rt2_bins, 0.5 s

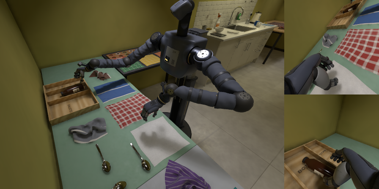R 717 -416 123, 47 -2 -88, 25 -96 15, 62, tips 15 8 124, 21 85 125, 4 86 125, -12 86 121, -28 88 109. L 452 221 113, 0 -1 -100, -91 42 0, 36, tips 15 -22 124, 21 -72 126, 4 -72 125, -12 -72 122, -28 -75 109. Base. Camera 820 684 732, -44 -66 -61, -84 54 2

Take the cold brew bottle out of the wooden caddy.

0 154 122 116 152 90 96 91 128 128 128 128 128 128 128 128 128 128 128 128 128 128 128 128 128 128 128 128 128 160 128 128 128 128 128 128 128 128 128 128 128 128 128 128 128 128 128 128
